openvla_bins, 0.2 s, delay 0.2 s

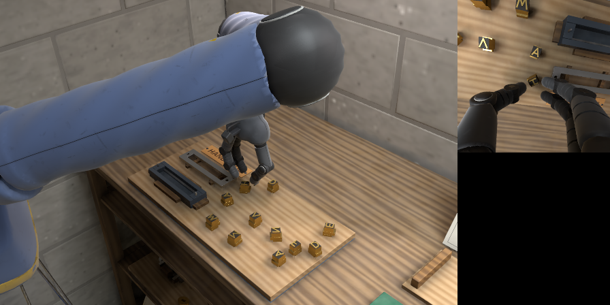R 43 48 1255, -1 81 58, -72 -41 56, 28, tips 0 -26 177, 15 24 178, -15 25 178. Camera 829, -6 -82 -57

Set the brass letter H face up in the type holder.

128 131 131 128 122 124 46 128 128 128 128 128 128 128 128 128
